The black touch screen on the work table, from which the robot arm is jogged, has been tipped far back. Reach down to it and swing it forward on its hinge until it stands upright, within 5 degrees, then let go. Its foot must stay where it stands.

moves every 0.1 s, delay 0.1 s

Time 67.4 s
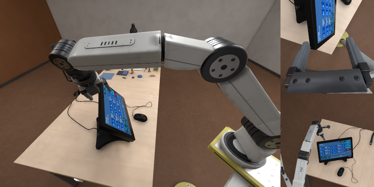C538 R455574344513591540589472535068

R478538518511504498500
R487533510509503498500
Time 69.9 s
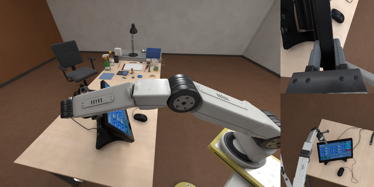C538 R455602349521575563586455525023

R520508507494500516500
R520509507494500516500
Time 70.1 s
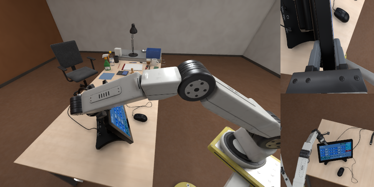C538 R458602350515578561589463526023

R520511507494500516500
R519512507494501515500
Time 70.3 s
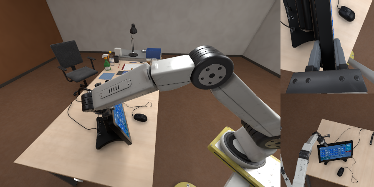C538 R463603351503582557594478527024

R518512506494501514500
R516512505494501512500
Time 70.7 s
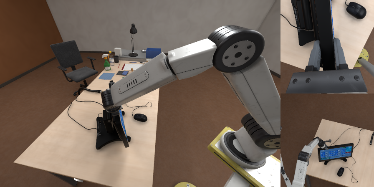C538 R468606353489584553596495528023

R506508502497500504500
hold
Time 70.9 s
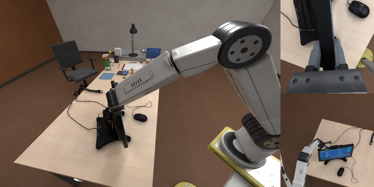C538 R469606353485584552596499528023

hold
R502506501
hold
R501504501498501501540
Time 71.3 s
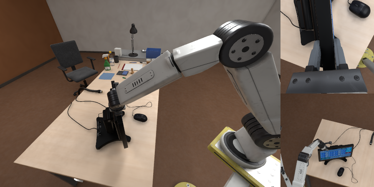C538 R470606353485584552596500528023

R500501500499501501540
R498496500499500501534
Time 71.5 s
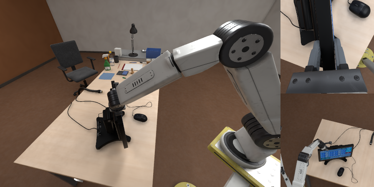C538 R470607353485585551596500527045

R499492499
R500486500
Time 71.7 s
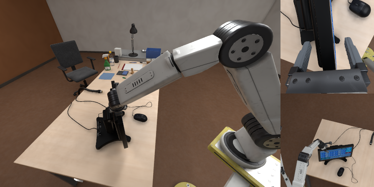C538 R470606353485585551596501528067

R500477500
R500468500
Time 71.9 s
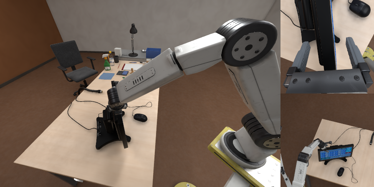C538 R470602353484585551596501528068

R500463500
R500464500
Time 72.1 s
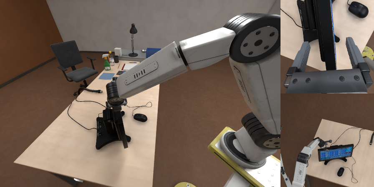C538 R470595353484585551596501528068

R500470500
R500481500
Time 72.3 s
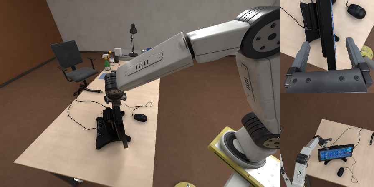C538 R470587353484585551596501528068

R500491500
hold
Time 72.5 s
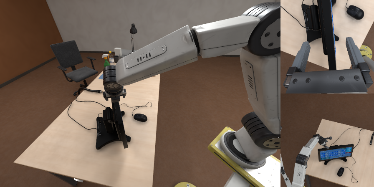C538 R470584353484585551596501528068

hold
hold
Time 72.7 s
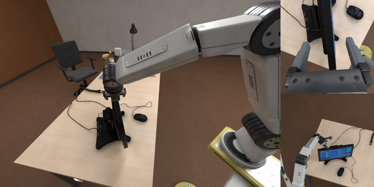C538 R470584353484585551596501528068

hold
hold
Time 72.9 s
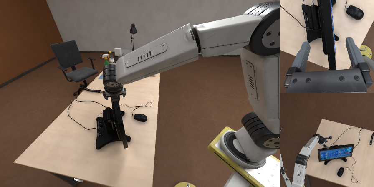C538 R470584353484585551596501528068

hold
hold
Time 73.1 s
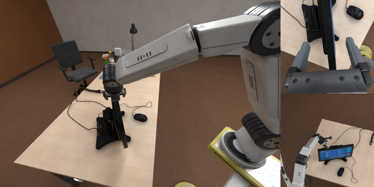C538 R470584353484585551596501528068

hold
hold
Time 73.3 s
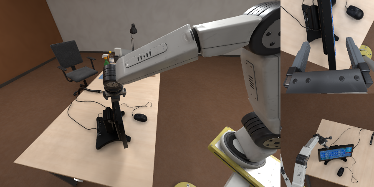C538 R470584353484585551596501528068

done
